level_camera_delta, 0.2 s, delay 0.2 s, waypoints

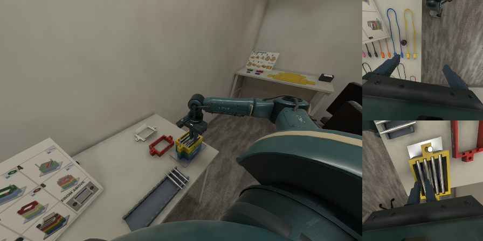R 64 453 444, 0 100 1, -74 -1 68, 14. L -431 354 -274, 0 100 0, 58 0 -81, 110. Base. Head -36 37. Camera 581, 0 61 80, 100 0 0

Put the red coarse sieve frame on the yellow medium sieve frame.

R496497502500500500500 L500501500 B500500500
